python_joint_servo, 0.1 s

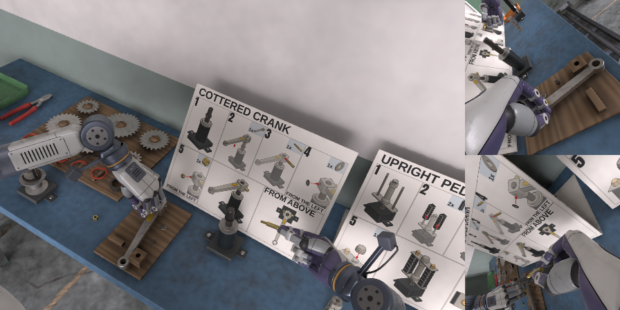R joints 58 63 -68 104 121 -29 73, 567 -142 150, -1 100 0, 77 1 -64, 0, tips 16 38 124, 16 57 125, 7 45 62, -10 43 56, -22 42 50. L joints 53 52 -52 100 97 -74 -50, 506 191 42, 2 -1 -100, -5 100 -1, 0, tips 15 -46 122, 21 -53 125, 4 -52 124, -12 -61 120, -27 -53 109. Torso joints 631. Base. Camera 109 -196 775, 66 28 -70, 48 -87 10
right.servo_j([1.016, 1.104, -1.187, 1.815, 2.112, -0.505, 1.266])
right.gripper.move(0.000)
right.move_thumb(0.016, 0.038, 0.124)
right.move_index(0.016, 0.057, 0.125)
right.move_middle(0.007, 0.045, 0.062)
right.move_ring(-0.010, 0.043, 0.056)
right.move_little(-0.022, 0.042, 0.050)
left.servo_j([0.920, 0.901, -0.909, 1.742, 1.690, -1.299, -0.880])
left.gripper.move(0.000)
left.move_thumb(0.015, -0.046, 0.122)
left.move_index(0.021, -0.053, 0.125)
left.move_middle(0.004, -0.052, 0.124)
left.move_ring(-0.012, -0.061, 0.120)
left.move_little(-0.027, -0.053, 0.109)
torso.move(0.631)
base.move(0.000, 0.000, 0.000)

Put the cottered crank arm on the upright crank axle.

right.servo_j([1.015, 1.107, -1.185, 1.819, 2.114, -0.504, 1.265])
right.move_thumb(0.017, 0.048, 0.120)
right.move_index(0.018, 0.046, 0.121)
right.move_ring(-0.011, 0.043, 0.056)
left.servo_j([0.943, 0.902, -0.905, 1.770, 1.684, -1.317, -0.819])
left.move_thumb(0.016, -0.049, 0.120)
left.move_index(0.020, -0.051, 0.123)
left.move_middle(0.004, -0.056, 0.124)
left.move_ring(-0.012, -0.066, 0.121)
left.move_little(-0.029, -0.058, 0.110)
